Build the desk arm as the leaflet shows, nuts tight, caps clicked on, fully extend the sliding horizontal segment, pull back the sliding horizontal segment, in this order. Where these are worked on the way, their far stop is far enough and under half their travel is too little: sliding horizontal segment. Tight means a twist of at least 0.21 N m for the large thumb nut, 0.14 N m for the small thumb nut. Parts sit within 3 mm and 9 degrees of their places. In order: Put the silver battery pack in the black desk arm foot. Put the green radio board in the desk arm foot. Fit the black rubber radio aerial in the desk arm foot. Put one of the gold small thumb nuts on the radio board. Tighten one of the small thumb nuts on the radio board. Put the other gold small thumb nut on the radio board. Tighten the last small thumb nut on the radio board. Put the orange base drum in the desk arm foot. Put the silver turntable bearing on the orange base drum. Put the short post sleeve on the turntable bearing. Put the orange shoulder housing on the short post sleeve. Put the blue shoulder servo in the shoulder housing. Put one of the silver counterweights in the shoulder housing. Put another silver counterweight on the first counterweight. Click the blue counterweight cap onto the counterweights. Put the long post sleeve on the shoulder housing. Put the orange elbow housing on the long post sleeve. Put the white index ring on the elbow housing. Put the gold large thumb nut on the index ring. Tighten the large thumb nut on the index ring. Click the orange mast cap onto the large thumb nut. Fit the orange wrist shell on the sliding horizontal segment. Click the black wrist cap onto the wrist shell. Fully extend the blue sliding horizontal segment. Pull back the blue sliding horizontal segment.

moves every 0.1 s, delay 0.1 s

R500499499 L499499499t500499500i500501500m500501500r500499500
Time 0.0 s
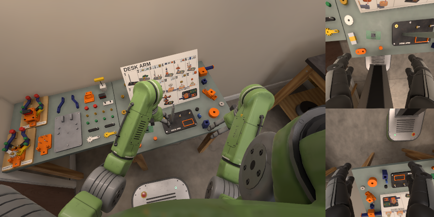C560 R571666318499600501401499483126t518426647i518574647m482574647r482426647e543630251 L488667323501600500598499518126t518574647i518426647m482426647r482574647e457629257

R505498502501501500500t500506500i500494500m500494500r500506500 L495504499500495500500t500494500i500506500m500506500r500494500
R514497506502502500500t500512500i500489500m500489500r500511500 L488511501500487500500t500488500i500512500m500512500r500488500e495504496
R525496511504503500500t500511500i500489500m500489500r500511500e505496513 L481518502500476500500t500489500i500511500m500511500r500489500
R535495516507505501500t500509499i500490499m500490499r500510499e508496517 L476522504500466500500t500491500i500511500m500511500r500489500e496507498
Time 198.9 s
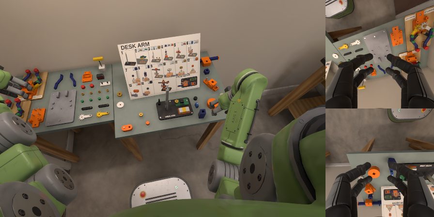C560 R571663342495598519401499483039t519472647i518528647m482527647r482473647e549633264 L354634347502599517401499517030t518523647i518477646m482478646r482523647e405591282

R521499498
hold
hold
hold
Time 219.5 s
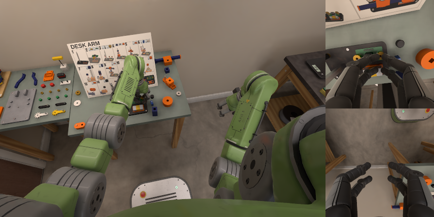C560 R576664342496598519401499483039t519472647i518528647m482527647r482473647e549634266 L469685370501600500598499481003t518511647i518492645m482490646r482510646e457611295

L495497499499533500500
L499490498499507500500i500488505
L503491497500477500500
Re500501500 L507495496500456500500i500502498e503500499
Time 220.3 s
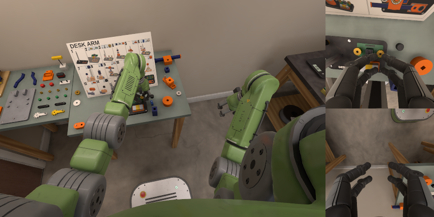C560 R576663342496598519401499483039t519472647i518528647m482527647r482473647e549633266 L473681370501600500590499543007t518511647i518488647m482490646r482510646e458610294

L506500505500443500500
L504499506501443500500
L503499507501443500500
L502499507500443500500
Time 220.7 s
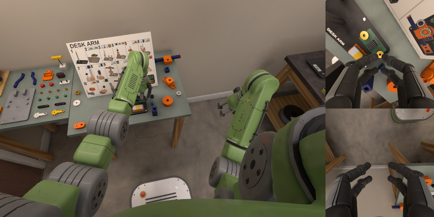C560 R576663341496598519401499483039t519472647i518528647m482527647r482473647e549633265 L475681373500600501531499595006t518511647i518489647m482490646r482510646e460611297

L500499508500442500500
L497499508501442500500
L495500507501443500500
L494499506500443500500
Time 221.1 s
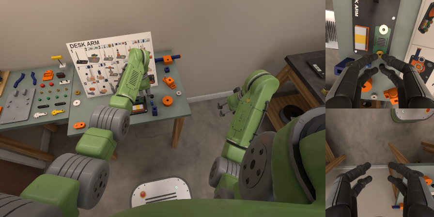C560 R576663341496598519401499483039t519472647i518528647m482527647r482473647e549633265 L474681377499600501452499588006t518511647i518489647m482490646r482510646e460610300

L494499505500443500500
L493499504501443500500
L491499502501442500500
L490499500500442500500
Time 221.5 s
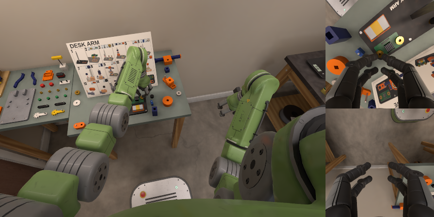C560 R576663341496598519401499483039t519472647i518528647m482527647r482473647e549633265 L470681380498600500403498526006t518511647i518489647m482490646r482510646e459611302

L490499499500443500500
L491500497500443500500
L491500495500443500500
L492500494500447500500
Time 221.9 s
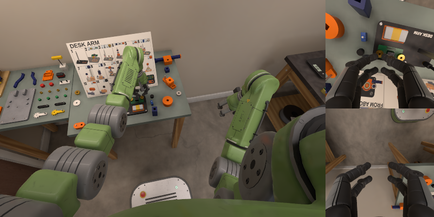C560 R576663341496598519401499483039t519472647i518528647m482527647r482473647e549633265 L466681378499600499415498448006t518511647i518489647m482490646r482510646e457613302

L495499496501465500500
hold
L499499498
hold
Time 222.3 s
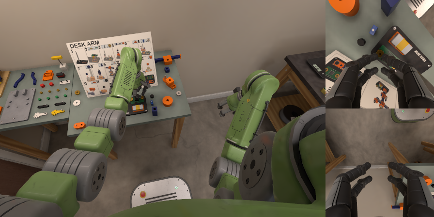C560 R576663341496598519401499483039t519472647i518528647m482527647r482473647e549633265 L465681377499600499435499424006t518511647i518489647m482490646r482510646e456615301

L499500499500500500500
hold
hold
L501506498500503500500
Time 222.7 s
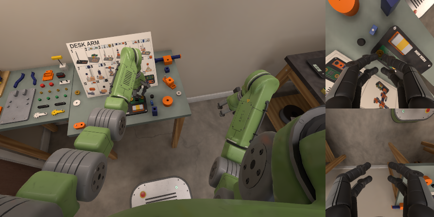C560 R576663341496598519401499483039t519472647i518528647m482527647r482473647e549633265 L465681377499600499435499424006t518511647i518489647m482490646r482510646e456615301

L503512497500510499500
L505511499500528499500
L506506501500545500500
L507505500500555500500
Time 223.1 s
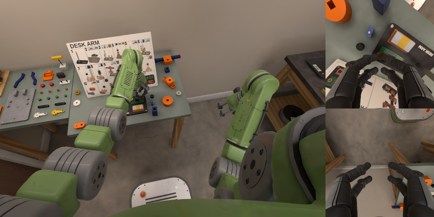C560 R576663342496598519401499483039t519472647i518528647m482527647r482473647e549634266 L467684379499600500413499451004t518511647i518491645m482490646r482510646e457613303

L507505499500558500500i500498502
L507505498500558500500i500497502
L508505496500558501500e505495501
L507505495500558500500i500496502
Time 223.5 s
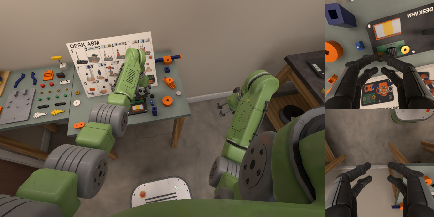C560 R576664342496598519401499483039t519472647i518528647m482527647r482473647e549634266 L471684380499600500404499529004t518511647i518491645m482490646r482510646e459611304

L506505494500558500500
L505505492500558500500i500495503
L504505490501558500500
L502505489500558500500
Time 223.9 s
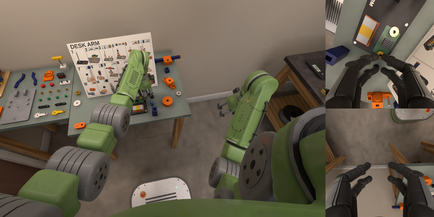C560 R576664342496598519401499483039t519472647i518528647m482527647r482473647e549634266 L475684378500600501455499589004t518511647i518490645m482490646r482510646e460611302

L500505488500558500500i500495503
L499505488500558500500
L497505488500559499500i500495503
L495505489500559499500
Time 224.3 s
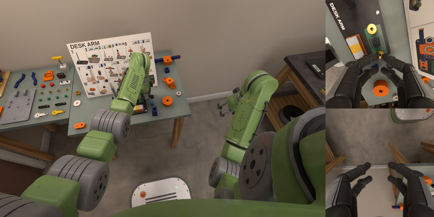C560 R576664342496598519401499483039t519472647i518528647m482527647r482473647e549634266 L476684373500600501534499594005t518511647i518490646m482490646r482510646e460613298

L493505490500558500500i500494504
L492505492499558500500
L491505494499558500500
L490506496499558499500i500494503
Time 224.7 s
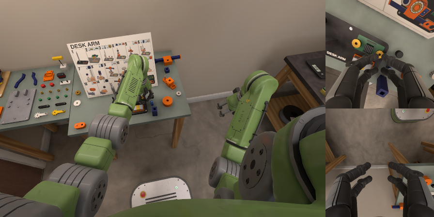C560 R576664342496598519401499483039t519472647i518528647m482527647r482473647e549634266 L473684370500600501592500539006t518511647i518489647m482490646r482510646e459614295

L490506497499558499500
L490506499499558500500
L491504500499554500500
L495497500499533499500
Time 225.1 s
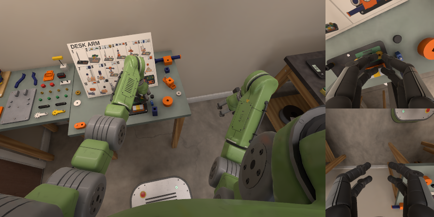C560 R576664342496598519401499483039t519472647i518528647m482527647r482473647e549634266 L469684369500600500593500463006t518511647i518489647m482490646r482510646e457612294

L499491499499506499500
L503490498499476500500
L507494497500455500500i500502498
L509498497500445500500i500504497
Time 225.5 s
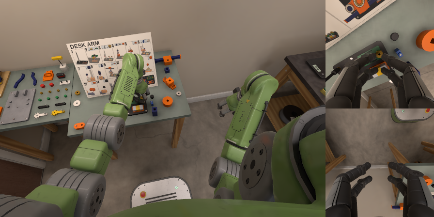C560 R576664341496598519401499483039t519472647i518528647m482527647r482473647e549634265 L470682368501600500599499484010t518511647i518485649m482490646r482510646e457612293

L508499499500443500500i500504498
L508499501500443500500
L507499503500443500500
L506499505500443500500
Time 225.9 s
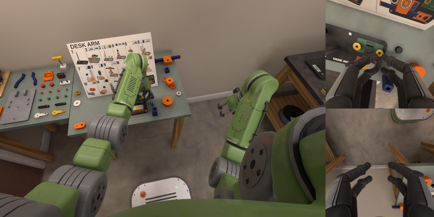C560 R576664342496598519401499483039t519472647i518528647m482527647r482473647e549634265 L474682370501600500580499560006t518511647i518488647m482490646r482510646e459614295

L504499506500443500500
L503500506500443500500
L502500507501443500500
L500500507501442500500
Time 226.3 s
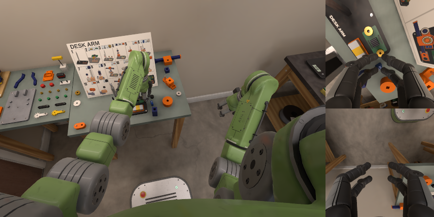C560 R576664341496598519401499483039t519472647i518528647m482527647r482473647e549634265 L476682374500600500512500599006t518511647i518489647m482490646r482510646e460613298

L498499507500442500500
L495498507500442500500
L494499507500443500500
L493499505501443500500
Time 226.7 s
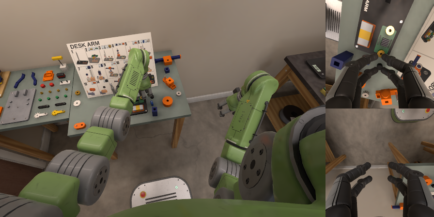C560 R576664341496598519401499483039t519472647i518528647m482527647r482473647e549634265 L474682378500600500436499577006t518511647i518489647m482490646r482510646e460612301

L493499504501443500500
L492499501500443500500
L491498500500443500500
L490499498500443500500
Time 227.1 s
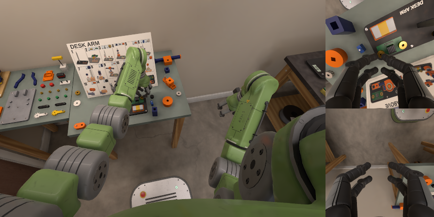C560 R576664341496598519401499483039t519472647i518528647m482527647r482473647e549634265 L470681379499600500400499506006t518511647i518489647m482490646r482510646e459613302

L490500497500443500500
L491500495500443500500
L492499495500446500500
L495499496500465500500
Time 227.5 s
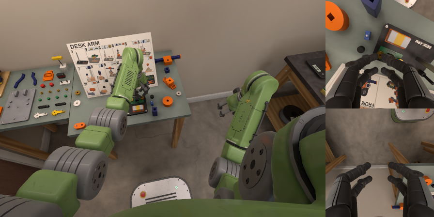C560 R576664341496598519401499483039t519472647i518528647m482527647r482473647e549634265 L466682377499600499426499433006t518511647i518489647m482490646r482510646e457616300

L498499498500486500500
L499500498
hold
hold
hold
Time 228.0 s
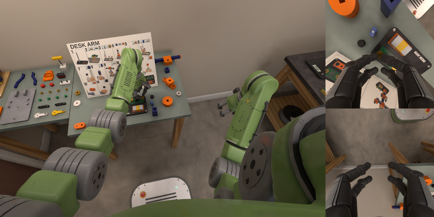C560 R576664341496598519401499483039t519472647i518528647m482527647r482473647e549634265 L466682377499600499435499424006t518511647i518489647m482490646r482510646e457616300

L500507499501503500500
L501514500501509500500
L502512502501527500500
L504506503500545500500
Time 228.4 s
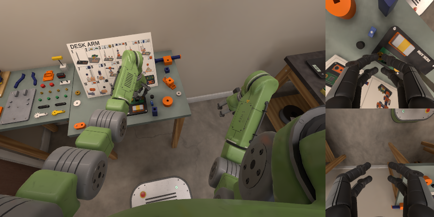C560 R576664342496598519401499483039t519472647i518528647m482527647r482473647e549634266 L466684378499600500423500436004t519511647i518491645m482490646r482511646e457616301

L505505502500556500500
L507505502500558500500
L507505500500558500500i500497502
L508505499501558500500i500496502
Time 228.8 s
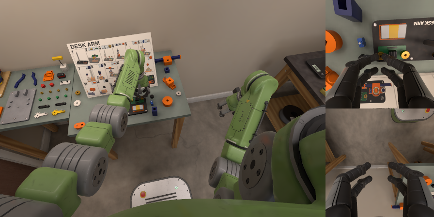C560 R576664342496598519401499483039t519472647i518528647m482527647r482473647e549634266 L470685380500600500400500510004t519511647i518491645m482490646r482511646e458612304

L508504497501558500500
L507504495501558500500i500496503
L506504493501558500500t499500500i500495503
L504505490500558500500
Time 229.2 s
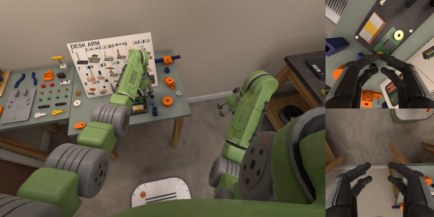C560 R576664342496598519401499483039t519472647i518528647m482527647r482473647e549634266 L474684379500600501438500579005t518511647i518490646m482490646r482511646e460612303

L503505489500559500500
L501505488500558500500i500495503
L498505488500558500500
L496505489500558499500i500495503
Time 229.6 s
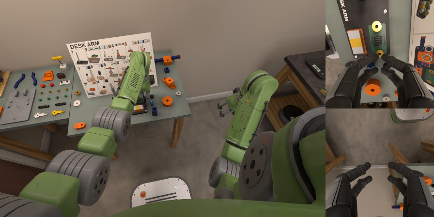C560 R576664342496598519401499483039t519472647i518528647m482527647r482473647e549634266 L476684375500600500514500599005t518511647i518490646m482490646r482511646e460614300

L494505490500558499500i500495503
L492506491500558500500i500495503
L490506493500559500500
L489506494500558500500
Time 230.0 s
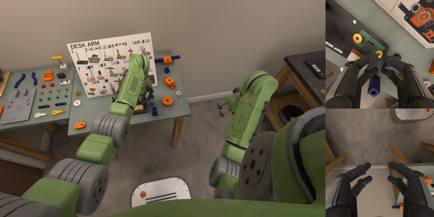C560 R576664342496598519401499483039t519472647i518528647m482527647r482473647e549634267 L474684371500600500582500557007t518511647i518488647m482490646r482511646e459615296

L489506496499558499500
L489506498499558499500i500496503
L490506500499559499500i500496503
L491504501499554500500
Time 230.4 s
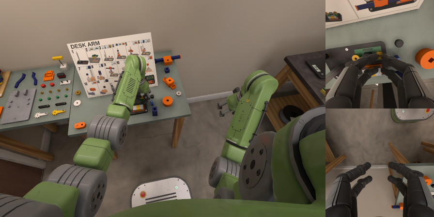C560 R576664342496598519401499483039t519472647i518528647m482527647r482473647e549634266 L470684370500600500598500480005t518511647i518490646m482490646r482511646e458615295

L495498500499533500500
L499491499499506500500i500494503
L503491498500477500500
L506494497500456500500i500500499
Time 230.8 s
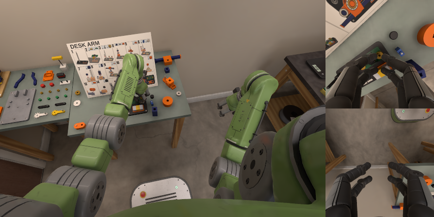C560 R576664341496598519401499483039t519472647i518528647m482527647r482473647e549634265 L469682369500600500594500466010t518511647i518485649m482490646r482511646e457613294

L508498497500445500500i500503498
L508498499500443500500i500504498
L507499501500442500500
L507499503500442500500
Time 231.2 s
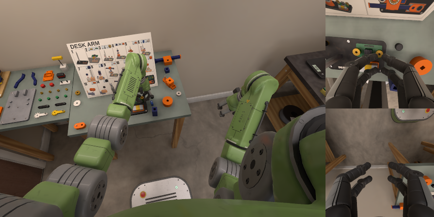C560 R576664342496598519401499483039t519472647i518528647m482527647r482473647e549634265 L473682370500600499590500543006t518511647i518488647m482490646r482511646e459615295

L507500505500443500500
L505500506501443500500
L503499507501443500500
L501498506501443500500
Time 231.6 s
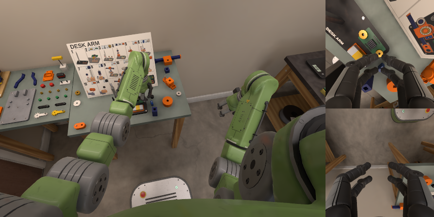C560 R576664341496598519401499483039t519472647i518528647m482527647r482473647e549634265 L476682373500600500531500595006t518511647i518489647m482490646r482511646e460615297

L499498507500443500500
L497499507500443500500
L496499508500442500500
L495500507500443500500
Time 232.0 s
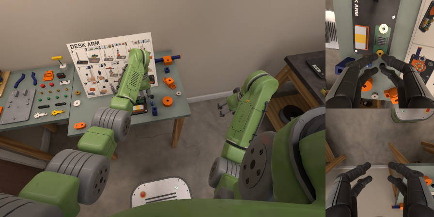C560 R576664341496598519401499483039t519472647i518528647m482527647r482473647e549634265 L475682378500600500453500588006t518511647i518489647m482490646r482511646e460613301

L493499506501443500500
L492499503501443500500
L491499501501442500500
L491498501500442500500
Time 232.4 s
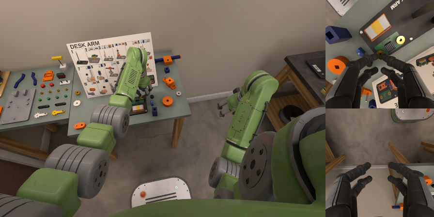C560 R576664341496598519401499483039t519472647i518528647m482527647r482473647e549634265 L471682380499600501404499526006t518511647i518489647m482490646r482511646e459613302

L491499498500443500500
L492499497500443500500
L492500494500443500500
L493499494500447500500
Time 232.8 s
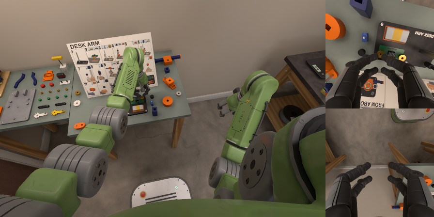C560 R576664341496598519401499483039t519472647i518528647m482527647r482473647e549634265 L467682379499600500415499448006t518511647i518489647m482490646r482511646e457615301

L495499495501465500500
hold
hold
hold
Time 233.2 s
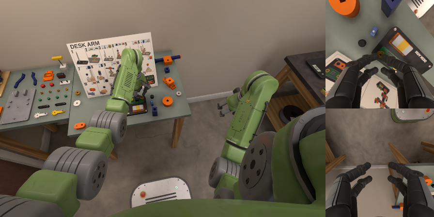C560 R576664341496598519401499483039t519472647i518528647m482527647r482473647e549634265 L466682377499600500434500424006t518511647i518489647m482490646r482511646e457617300

hold
L499507499499503500500
L499515500499509500500
L501513501499526500500
L504505502500545500500
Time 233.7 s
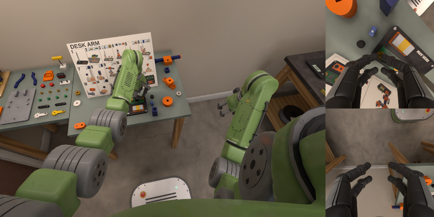C560 R576664342496598519401499483039t519472647i518528647m482527647r482473647e549634265 L466685378499600499428499431006t518511646i518490647m482490646r482511646e457615302

L506505502500555500500
L508505501500558500500
L508505499500558500500t500500501
L508505497500558500500
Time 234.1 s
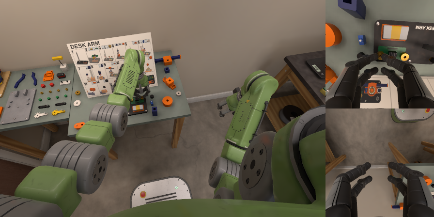C560 R576664342496598519401499483039t519472647i518528647m482527647r482473647e549634266 L469685381499600499400499499006t519511646i518489646m482490646r482511646e459612305

L507505495501558500500
L506505494501559500500
L506505493500559500500t499501501
L504505492500558500500t499502501
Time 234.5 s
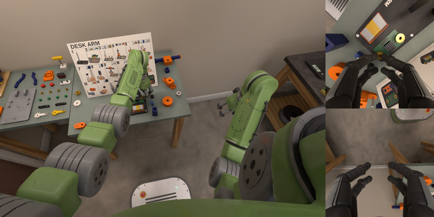C560 R576664342496598519401499483039t519472647i518528647m482527647r482473647e549634266 L473685379499600501431499572006t519509646i518488647m482490646r482511646e460613303

L502505490500558499500
L500505490500558499500t499503501
L499505490500558499500i500503500
L497505490500558499500t500504501
